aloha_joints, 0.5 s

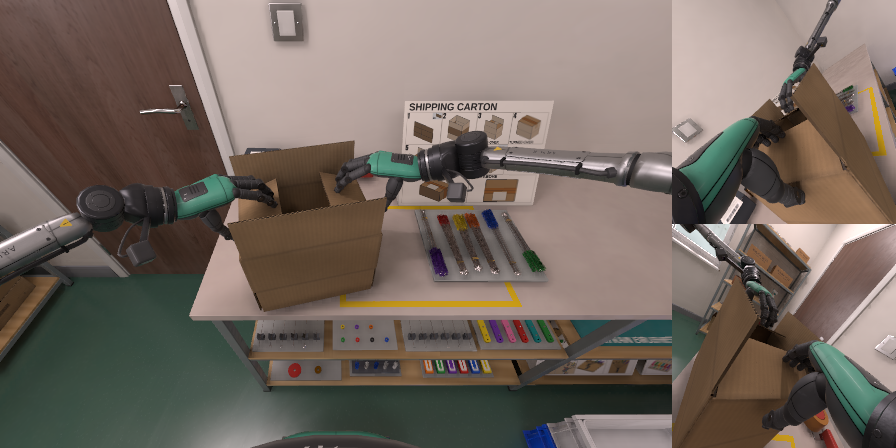R joints 91 43 -112 82 -8 37 89, 530 -50 1031, 6 49 -87, 24 84 48, 84, tips 15 -3 125, 21 96 126, 3 96 125, -12 96 122, -27 95 107. L joints 26 69 -39 112 -64 29 125, 469 161 1033, 29 -43 -86, -47 72 -51, 84, tips 15 2 125, 21 -96 125, 4 -97 125, -13 -97 122, -28 -97 106. Torso joints 359. Base. Head 0 45. Camera 93 0 1417, 69 0 -73, 0 -100 0
[0.457, 1.198, -0.674, 1.946, -1.112, 0.501, 2.190, 0.87, 0.015, 0.002, 0.125, 0.021, -0.096, 0.125, 0.004, -0.097, 0.125, -0.013, -0.097, 0.122, -0.028, -0.097, 0.106, 1.594, 0.751, -1.953, 1.424, -0.137, 0.642, 1.556, 0.87, 0.015, -0.003, 0.125, 0.021, 0.096, 0.126, 0.003, 0.096, 0.125, -0.012, 0.096, 0.122, -0.027, 0.095, 0.107, 0.359, 0.000, 0.000, 0.000, 0.000, 0.786]

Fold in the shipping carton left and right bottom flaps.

[0.644, 1.128, -0.787, 1.868, -1.287, 0.715, 2.335, 0.85, 0.015, 0.002, 0.125, 0.022, -0.094, 0.126, 0.004, -0.096, 0.125, -0.013, -0.096, 0.122, -0.028, -0.098, 0.106, 1.652, 0.607, -2.020, 1.250, -0.236, 0.829, 1.568, 0.86, 0.015, -0.003, 0.125, 0.022, 0.094, 0.126, 0.004, 0.095, 0.125, -0.012, 0.097, 0.122, -0.028, 0.097, 0.106, 0.359, 0.000, 0.000, 0.000, -0.001, 0.785]
